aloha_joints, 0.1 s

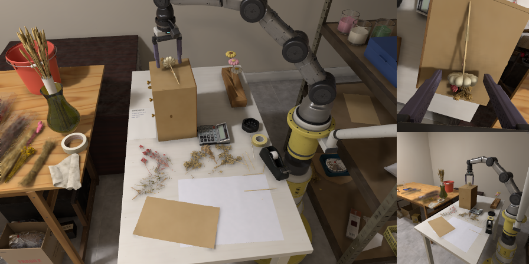R joints 22 40 3 52 0 84 53, 520 -208 284, 0 0 -100, 96 26 0, 74. Camera 522 812 896, -8 -71 -70, -99 11 0
[0.379, 0.706, 0.059, 0.909, -0.004, 1.470, 0.925, 0.92]

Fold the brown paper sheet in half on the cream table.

[0.377, 0.738, 0.003, 0.817, -0.003, 1.587, 0.931, 0.92]
